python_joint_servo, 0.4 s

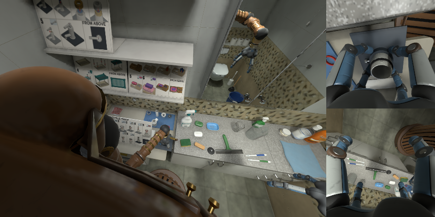R joints 105 76 -99 133 74 -93 -61, 388 -507 477, 0 0 -100, 0 100 0, 195, tips 0 -110 179, 109 0 179, 0 109 179, -109 0 179. L joints -15 -14 9 95 3 -81 64, 415 229 33, 0 0 -100, -51 -86 0, 69, tips 0 45 179, 43 0 179, 1 -44 179, -47 0 179. Torso joints 688. Base. Head 33 54. Camera 93 36 1123, 49 32 -81, 54 -84 0
right.servo_j([1.834, 1.331, -1.734, 2.327, 1.286, -1.620, -1.064])
right.gripper.move(0.195)
right.move_thumb(0.000, -0.110, 0.179)
right.move_index(0.109, 0.000, 0.179)
right.move_middle(0.000, 0.109, 0.179)
right.move_ring(-0.109, 0.000, 0.179)
left.servo_j([-0.254, -0.248, 0.165, 1.655, 0.044, -1.408, 1.124])
left.gripper.move(0.069)
left.move_thumb(0.000, 0.045, 0.179)
left.move_index(0.043, 0.000, 0.179)
left.move_middle(0.001, -0.044, 0.179)
left.move_ring(-0.047, 0.000, 0.179)
torso.move(0.688)
base.move(0.000, 0.000, 0.000)
head.move(0.574, 0.944)

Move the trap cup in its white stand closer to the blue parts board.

right.servo_j([1.836, 1.332, -1.732, 2.329, 1.288, -1.620, -1.064])
left.servo_j([-0.252, -0.259, 0.163, 1.698, 0.043, -1.441, 1.124])
left.gripper.move(0.081)
left.move_thumb(0.000, 0.050, 0.178)
left.move_index(0.048, 0.000, 0.179)
left.move_middle(0.001, -0.050, 0.179)
left.move_ring(-0.051, 0.000, 0.179)
